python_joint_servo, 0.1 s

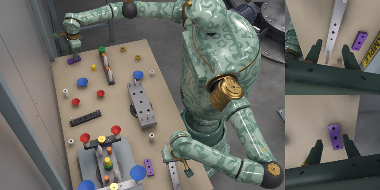R joints 88 30 -75 47 -131 98 -35, 672 -311 54, 16 7 -98, 36 -93 -1, 48. L joints 114 103 -104 137 -117 106 -89, 287 375 95, -1 -18 -98, 100 -1 0, 48. Torso joints 304. Base. Camera 503 857 1223, -10 -59 -80, -99 16 1
right.servo_j([1.542, 0.531, -1.307, 0.821, -2.288, 1.703, -0.619])
right.gripper.move(0.048)
left.servo_j([1.982, 1.795, -1.809, 2.399, -2.036, 1.851, -1.561])
left.gripper.move(0.048)
torso.move(0.304)
base.move(0.000, 0.000, 0.000)

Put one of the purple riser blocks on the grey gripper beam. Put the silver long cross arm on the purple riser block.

right.servo_j([1.516, 0.528, -1.300, 0.796, -2.282, 1.667, -0.628])
left.servo_j([1.965, 1.789, -1.859, 2.403, -2.050, 1.779, -1.514])
torso.move(0.301)
